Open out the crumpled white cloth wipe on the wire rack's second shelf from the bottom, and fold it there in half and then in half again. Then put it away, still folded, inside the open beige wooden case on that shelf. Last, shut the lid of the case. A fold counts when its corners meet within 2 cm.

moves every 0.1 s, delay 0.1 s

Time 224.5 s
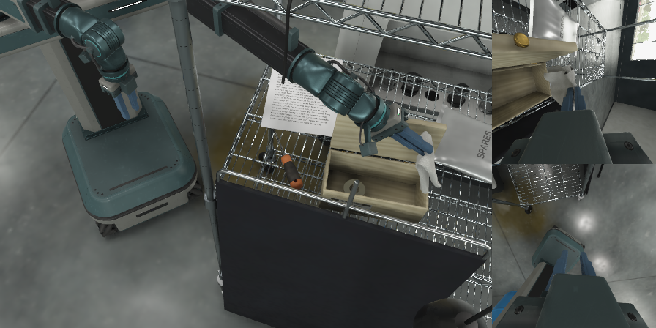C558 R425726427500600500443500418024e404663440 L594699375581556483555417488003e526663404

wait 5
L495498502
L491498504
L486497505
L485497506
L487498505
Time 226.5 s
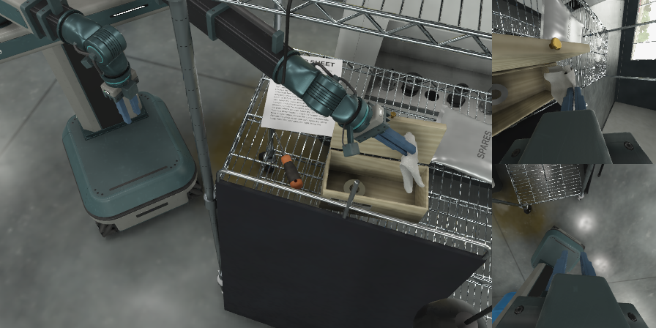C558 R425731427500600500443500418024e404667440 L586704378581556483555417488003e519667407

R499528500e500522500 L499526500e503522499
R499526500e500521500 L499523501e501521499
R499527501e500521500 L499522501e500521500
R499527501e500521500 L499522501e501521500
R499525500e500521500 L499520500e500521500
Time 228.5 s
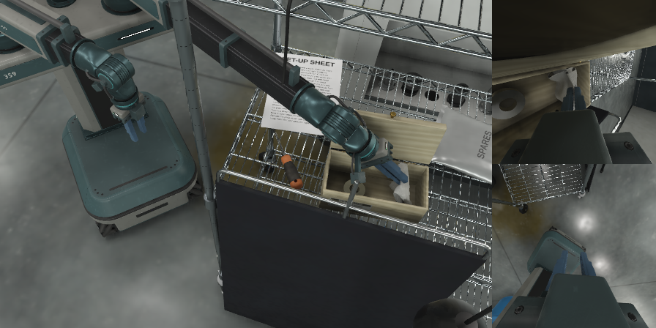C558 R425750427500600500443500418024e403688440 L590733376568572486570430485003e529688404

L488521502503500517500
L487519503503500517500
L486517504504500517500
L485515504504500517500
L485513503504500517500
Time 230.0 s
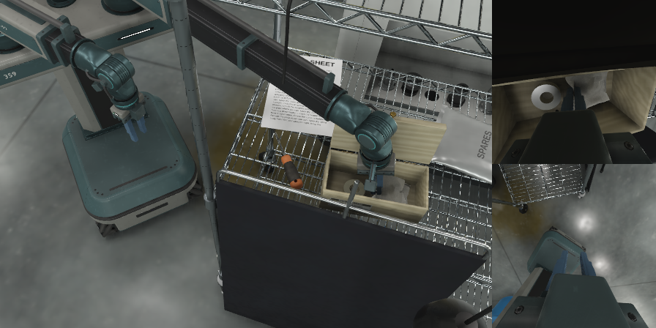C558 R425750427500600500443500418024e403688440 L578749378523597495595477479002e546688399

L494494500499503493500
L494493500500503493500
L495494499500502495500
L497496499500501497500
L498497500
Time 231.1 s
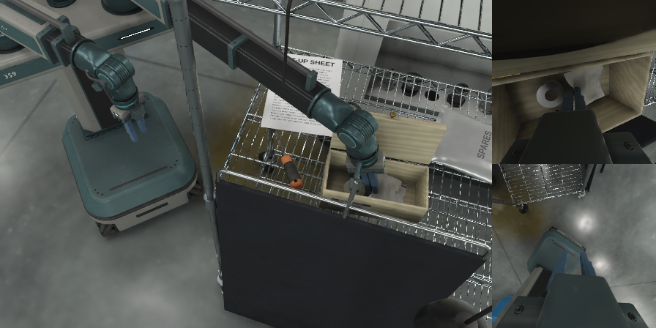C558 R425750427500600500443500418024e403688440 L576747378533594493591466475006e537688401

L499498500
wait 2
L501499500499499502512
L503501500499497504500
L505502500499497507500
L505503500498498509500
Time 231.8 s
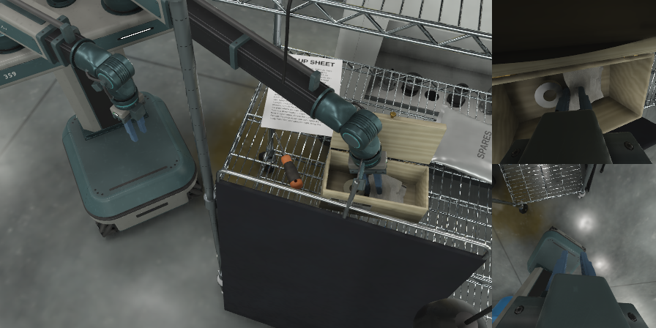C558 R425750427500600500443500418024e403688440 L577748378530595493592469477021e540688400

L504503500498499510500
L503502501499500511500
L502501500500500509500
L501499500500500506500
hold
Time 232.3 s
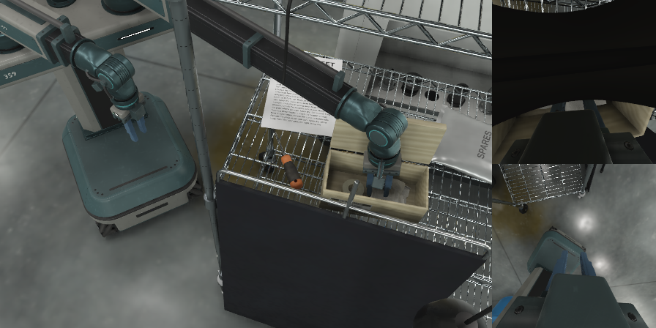C558 R425750427500600500443500418024e403688440 L579750378513599492597486479028e552688400

hold
hold
R499500500 L499499500
R499502500 L499501500
R499504500 L499503501
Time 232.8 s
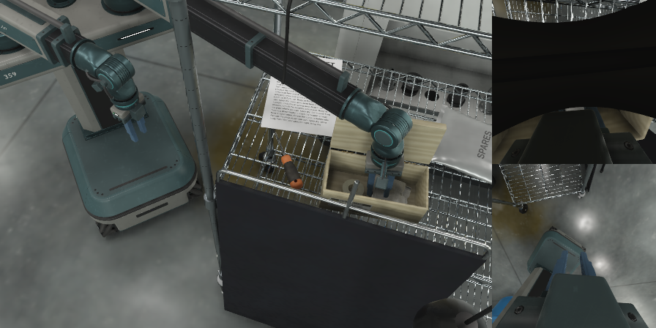C558 R425751427500600500443500418024e403688440 L579751378510599491597488479028e554688400

hold
hold
hold
R500499501 L500498500
R500500501 L499499500
hold
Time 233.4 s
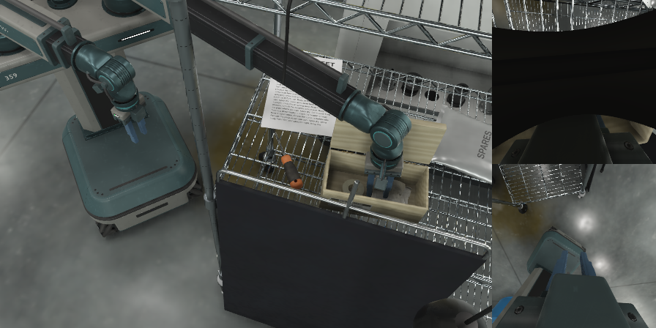C558 R425752427500600500443500418024e404689440 L579752378510599491597488479028e554689400

hold
hold
hold
R499500500 L499499500
hold
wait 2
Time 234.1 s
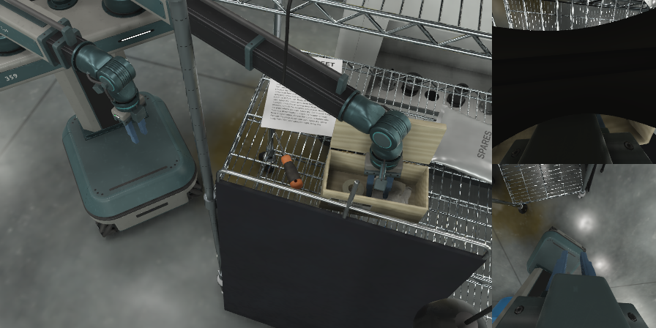C558 R425752427500600500443500418024e404690440 L579752378510599491597488479028e554690400

L500499501500500500490
L500499501500500500490
L500499500500500500490
hold
L499499501500500500491
L499499501500500500491
L499499500500500500491
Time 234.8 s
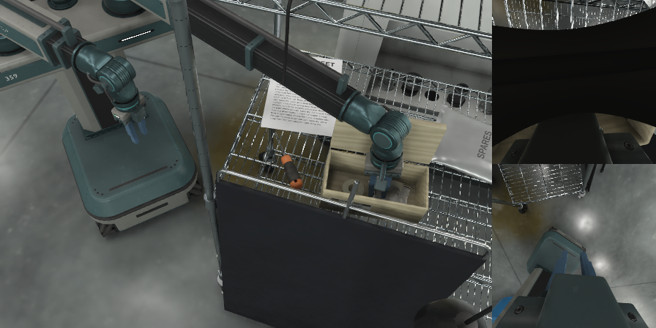C558 R425752427500600500443500418024e404690440 L579752378510599492597488479019e554690400

hold
L498499501500500501495
L498499501500500501495
L499499501500500500495
hold
hold
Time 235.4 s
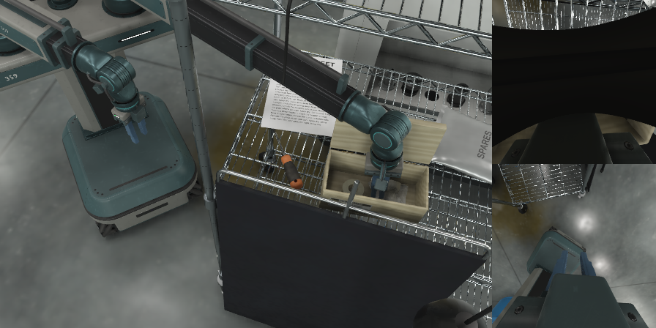C558 R425752427500600500443500418024e404690440 L579752378511599491597488479007e554690400

L499499501500500501500
hold
hold
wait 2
L499498501499500496500
L499496501499500492500
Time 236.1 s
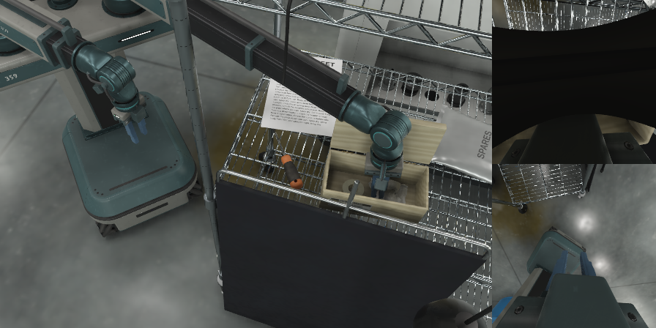C558 R425752427500600500443500418024e404690440 L579752378510599491597488479007e554690400

L499493501498499488500
L500490501498499484500
L500487502499499483500
L502484501500499482500
L505482501499499482500
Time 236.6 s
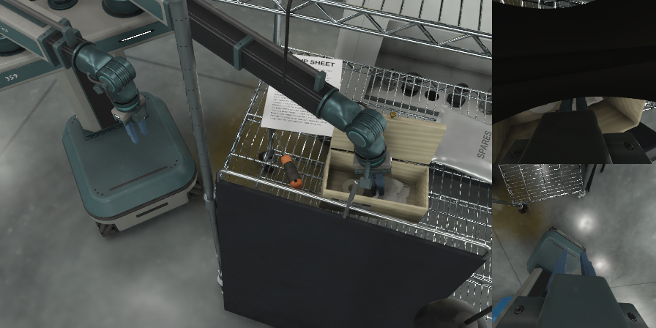C558 R425753427500600500443500418024e404690440 L580749378533594489592465481006e541690402

L506480500498499483500
L509478500497500483500
L511475500497500482500
L514474499497500483500
L515474497497500484500
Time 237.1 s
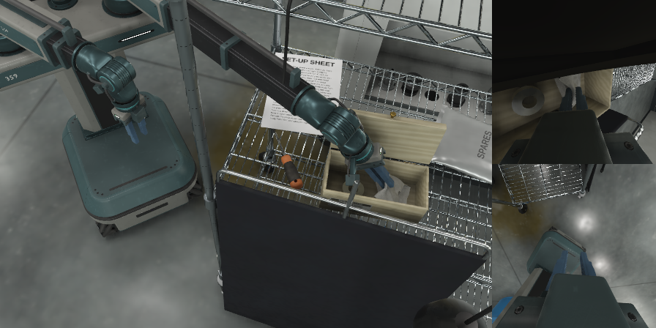C558 R425753427500600500443500418024e404690440 L584739378562578487576437484006e528690405

L513478498497500487500
L508484498498500492500
L504491499499500496500
hold
L499497501
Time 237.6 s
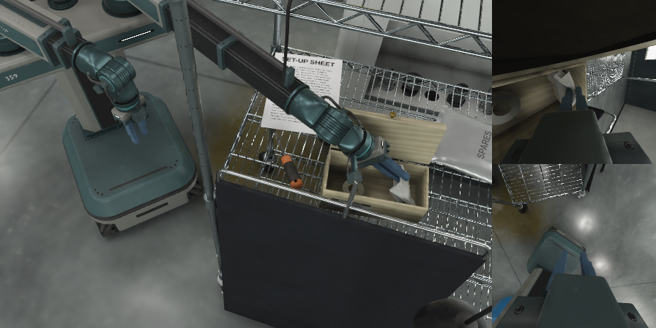C558 R425753427500600500443500418024e404690440 L590730377575564484562423486006e526690405

hold
hold
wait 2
L503499500
L508500499500500501500
L511503497500500503500
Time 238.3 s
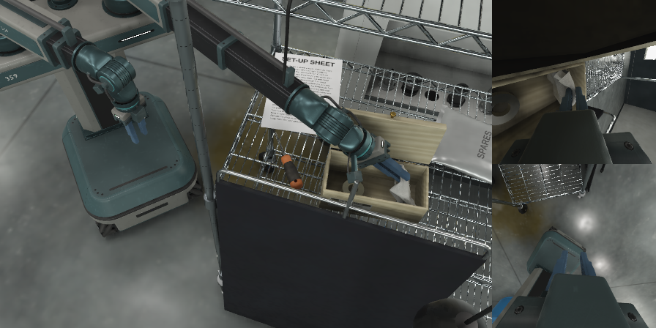C558 R425753427500600500443500418024e404690440 L591730377575564484562423486006e527690405

L512506497501500504500
L507510499502500507500
L499513501502500509500
L490511503502500508500
L484507504501500506500
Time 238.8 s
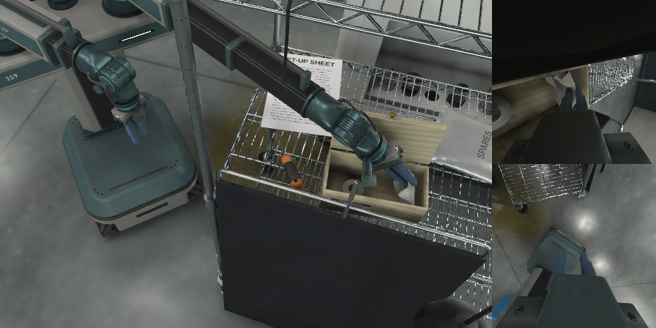C558 R425753427500600500443500418024e404690440 L595735376568572485570431485006e535690403

L481506504501500506500
L481506504501500506500
L482508504502500507500
L482510504502500509500
L484511504502500511500
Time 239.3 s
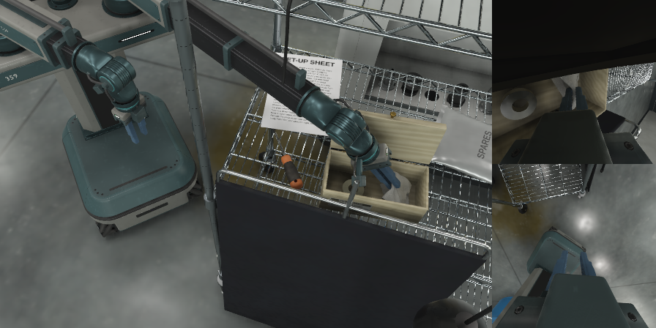C558 R425753427500600500443500418024e404690440 L586740378559580487578440483006e532690404

L485512504502500512500
L487512503503500512500
L490510502503500512500
L493507502502500510500
L494504502501500507500
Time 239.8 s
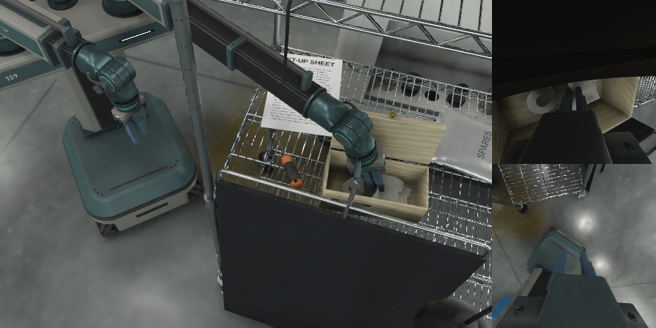C558 R425753427500600500443500418024e404690440 L579747379540591492589459481006e536690402

L496501501501500504500
hold
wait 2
L499498500500500500514
hold
hold
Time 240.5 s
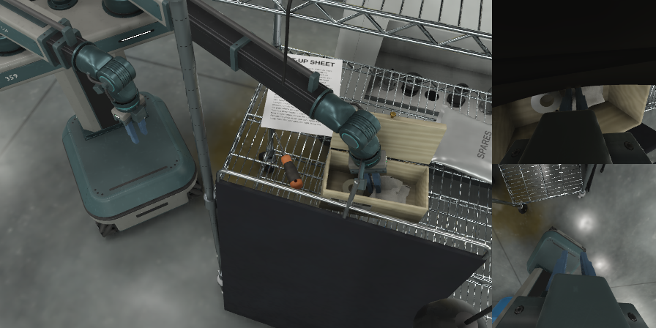C558 R425753427500600500443500418024e404690440 L578749379533594493592466480006e539690402

hold
hold
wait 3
R499497501 L499495501
R499490501e500491500 L499489501e499491501
R499482500e500483500 L499480501e499483500
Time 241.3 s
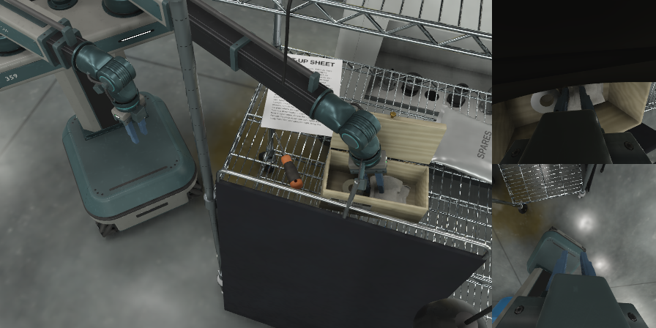C558 R425752427500600500443500418024e404689440 L578749379533594493592466480020e539689402

R499476500e500479500 L499475500e499479500
R499477501e500479500 L499476500e500479500
R499483501e500484500 L499482500e500484500
hold
R499498500 L499497501
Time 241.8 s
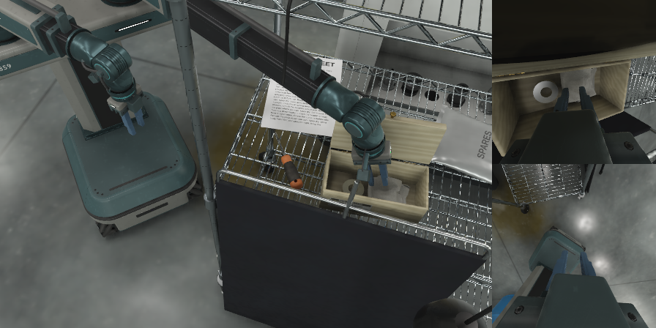C558 R425742427500600500443500418024e404679440 L578739379533594493592466480020e539679401

hold
hold
hold
L501497500502507499530
L503497499505515498500
L504497499509522497500
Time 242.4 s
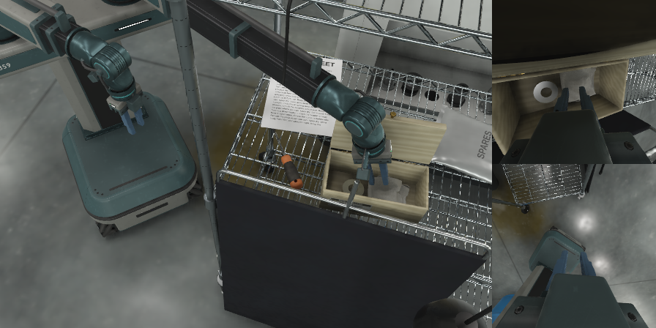C558 R425742427500600500443500418024e404679440 L578738379534594493591466476020e539679402

L505497499511527497500
L506497499512529497500
L507497499512529497500
L506497499512529497500
L506497499512529498500
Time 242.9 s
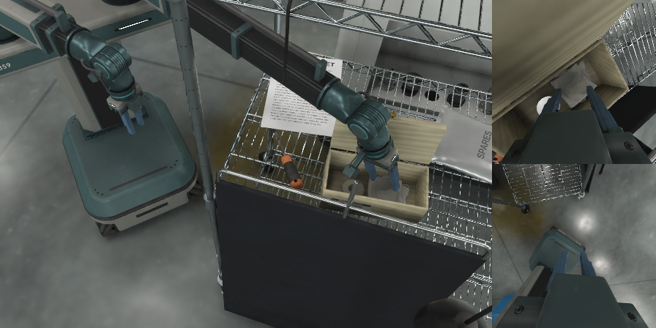C558 R425742427500600500443500418024e404679440 L581738378535593494565471429050e541679400

L506497499512530498500
L506497499512529497500
L506497499513529497500
L505497499513528498500
L504498499510522499500
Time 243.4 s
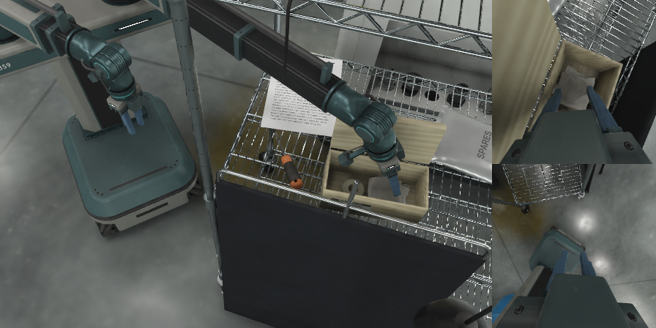C558 R425742427500600500443500418024e404679440 L585738378537593496515490402050e544679398

L503497500507516499500
L501497501503508499500
hold
hold
L499498500
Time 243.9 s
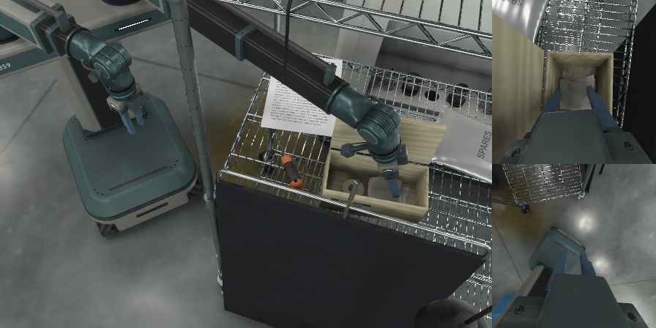C558 R425742427500600500443500418024e404679440 L587738377538593497490501401050e545679397

hold
R499504500e500505500 L499503500e500505499
R499512500e500514500 L499511500e500514500
R499520501e500519500 L499519500e501519500
R499523501e500522500 L499522501e502522500
R499522501e500522500 L499521501e501522500
R499518500e500519500 L499517501e499519500
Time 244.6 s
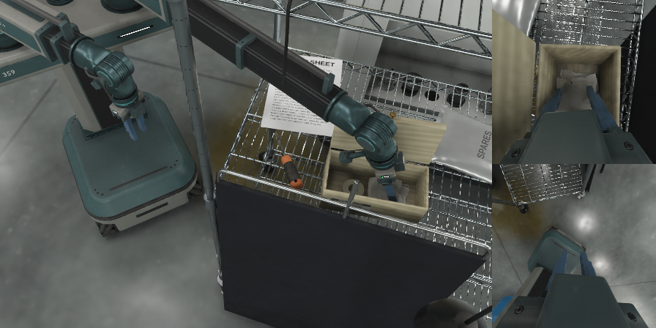C558 R425750427500600500443500418024e404687440 L587746377537593497490501401050e546687397

R499510500e501511500 L499509500e499511499
hold
L499497500
hold
hold
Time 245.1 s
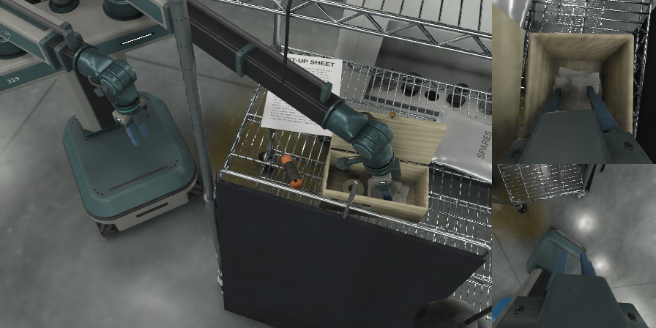C558 R425755427500600500443500418024e404692440 L587751377538593497490501401050e545692397

hold
hold
R499500500 L499499501
hold
hold
R500499501
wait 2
R499498500 L499498500
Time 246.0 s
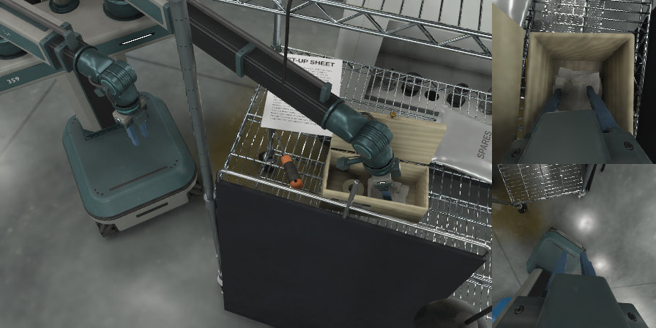C558 R425755427500600500443500418024e404693440 L587751377538593497490501401050e545693397

R499493500e500495500 L499493500e501495500
R499486501e500487500 L499485500e500487500
R499479501e500481501 L499477501e500481500
R499476501e500478500 L499475501e500478500
R499479500e500481500 L500478501e501481500
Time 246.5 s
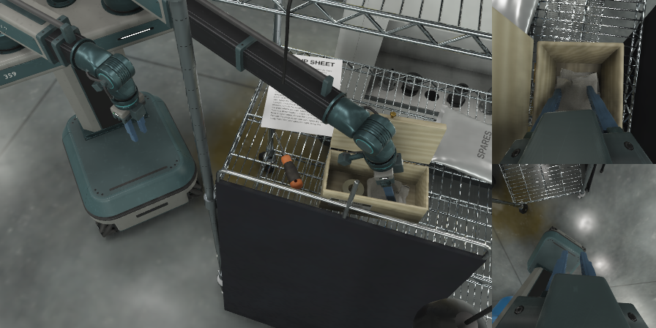C558 R425749427500600500443500418024e404688440 L587745377538593497490501401050e545688397

R499487500e500488500 L500486500e501488500
hold
hold
hold
hold
